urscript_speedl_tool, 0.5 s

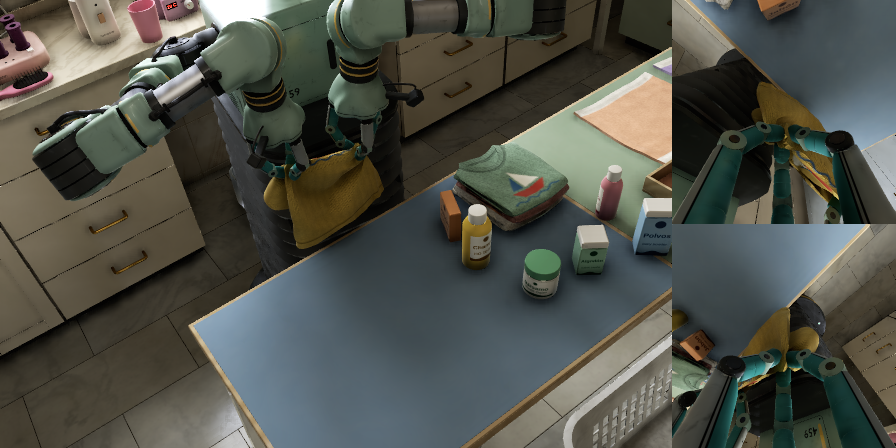R -161 667 816, 3 99 12, -74 -6 67, 5, tips 0 -12 146, 6 5 145, -11 5 145. L -50 692 884, -12 99 3, 32 6 -94, 6, tips 0 13 145, 10 -3 143, -7 -7 143. Base. Camera 1704, -9 70 71, 99 12 0

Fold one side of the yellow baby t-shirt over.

speedl(in_tool([0.038, 0.022, 0.042, 0.00, 0.01, -0.02]), a=5) # right
rq_move(255) # right
set_thumb([0.000, 0.000, 0.000]) # right
set_index([0.000, 0.000, 0.000]) # right
set_middle([0.000, 0.000, 0.000]) # right
speedl(in_tool([-0.037, 0.000, 0.052, 0.00, 0.00, 0.00]), a=5) # left
rq_move(255) # left
set_thumb([0.000, 0.000, 0.000]) # left
set_index([0.000, 0.000, 0.000]) # left
set_middle([0.000, 0.000, 0.000]) # left
set_base([0.000, 0.000, 0.000])
